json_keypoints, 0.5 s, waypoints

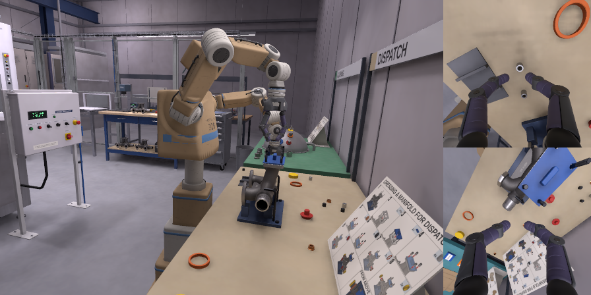R 376 -322 352, 0 0 -100, 87 50 0, 24, tips 0 -20 145, 0 20 146. L 414 154 80, -1 1 -100, 87 -50 -1, 28, tips 0 23 146, 0 -22 147. Base. Camera 312 -1305 523, -12 97 -22, 99 14 4
{"right": {"points": [375.3, -322.3, 472.1, 356.6, -333.0, 352.1, 394.5, -311.2, 352.2], "thumb": [0.0, -20.2, 145.3], "index": [0.0, 20.1, 146.3]}, "left": {"points": [414.6, 153.3, 199.6, 434.5, 142.1, 79.4, 393.1, 166.0, 79.8], "thumb": [0.0, 22.7, 146.1], "index": [0.0, -21.7, 146.5]}, "base": [0.0, 0.0, 0.000]}

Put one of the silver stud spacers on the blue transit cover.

{"right": {"points": [375.3, -322.4, 471.8, 356.4, -333.1, 351.7, 394.3, -310.9, 351.8], "thumb": [0.0, -20.2, 145.4], "index": [0.0, 20.4, 146.3]}, "left": {"points": [416.5, 143.6, 192.3, 437.3, 132.1, 72.3, 395.8, 156.1, 72.4], "thumb": [0.0, 23.0, 145.8], "index": [0.0, -22.3, 146.0]}, "base": [0.1, -0.2, 0.000]}
